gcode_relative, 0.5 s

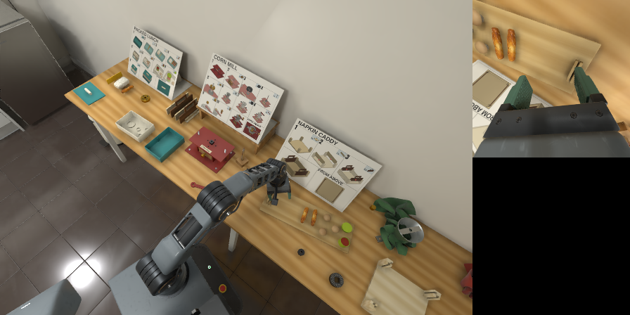R 50 -568 108, -35 -8 -94, 57 77 -27, 75. Base. Camera -142 -107 1121, 39 -35 -85, -60 -80 5

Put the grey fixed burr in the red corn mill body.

G91 G1 X-133.7 Y-9.5 Z-9.9 A4.5 B6.2 C7.1 S74.6
